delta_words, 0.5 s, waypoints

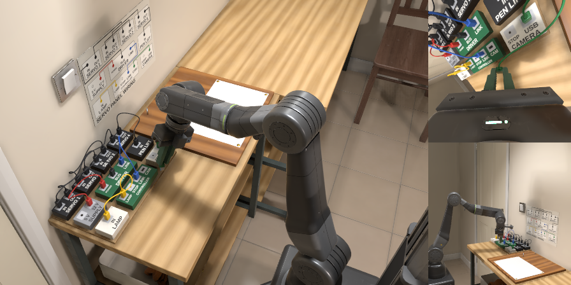R -144 955 836, -35 91 -23, 72 41 56, 14. Base. Camera 1045, 0 72 69, 100 -1 0

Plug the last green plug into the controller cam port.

R left 23 up 2 near 3 tipaway 18 ccw 9 tipleft 9 close 14 B500500500
